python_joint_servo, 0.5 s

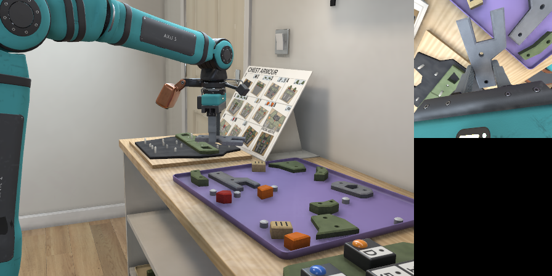R joints -40 5 97 0 78 -119, 556 411 92, 0 -1 -100, -35 -94 0, 39. Base. Camera 372 -739 333, 14 97 -21, 99 -14 0
arm.servo_j([-0.696, 0.084, 1.697, -0.008, 1.357, -2.082])
arm.gripper.move(0.039)
base.move(0.000, 0.000, 0.000)

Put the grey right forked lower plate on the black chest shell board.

arm.servo_j([-0.924, 0.092, 1.697, 0.004, 1.350, -2.418])
arm.gripper.move(0.028)
